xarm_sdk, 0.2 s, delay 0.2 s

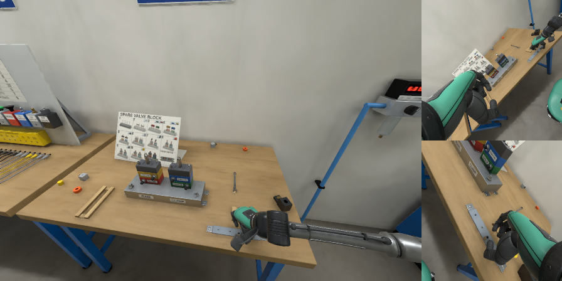R 386 -151 41, 0 0 -100, 96 29 0, 13, tips 17 27 106, 17 67 107, 6 43 74, -10 40 66, -21 39 60. L 270 328 446, 0 0 -100, -86 51 0, 12, tips 17 -28 106, 17 -67 108, 6 -44 74, -10 -40 66, -21 -39 59. Base. Camera 115 -10 599, 85 -10 -52, -11 -99 1
right.set_servo_cartesian([385.7, -150.9, 41.2, -179.8, -0.1, 106.7])
right.set_gripper_position(113)
right.move_thumb(17.1, 27.2, 106.4)
right.move_index(17.3, 66.6, 107.4)
right.move_middle(6.3, 43.3, 74.2)
right.move_ring(-9.9, 40.1, 66.3)
right.move_little(-21.5, 39.2, 60.0)
left.set_servo_cartesian([270.4, 328.3, 446.4, -179.9, -0.1, -120.4])
left.set_gripper_position(108)
left.move_thumb(17.2, -27.9, 106.2)
left.move_index(17.2, -66.6, 108.0)
left.move_middle(6.3, -43.5, 74.0)
left.move_ring(-9.8, -40.2, 65.7)
left.move_little(-21.0, -38.7, 59.3)
base.move(0.0, 0.0, 0.0)

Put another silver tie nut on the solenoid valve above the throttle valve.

right.set_servo_cartesian([389.5, -152.6, 15.3, -179.4, -0.3, 106.7])
right.set_gripper_position(81)
right.move_thumb(17.1, 30.4, 105.2)
right.move_index(17.4, 63.4, 106.4)
right.move_middle(6.3, 43.3, 74.3)
right.move_ring(-9.9, 40.1, 65.3)
right.move_little(-21.5, 39.2, 59.0)
left.set_servo_cartesian([270.3, 328.4, 446.3, -180.0, -0.1, -120.4])
left.set_gripper_position(109)
left.move_thumb(17.1, -27.8, 106.2)
left.move_index(17.1, -66.3, 108.0)
left.move_middle(6.0, -43.7, 74.6)
left.move_ring(-10.0, -40.0, 65.3)
left.move_little(-20.7, -38.8, 59.3)
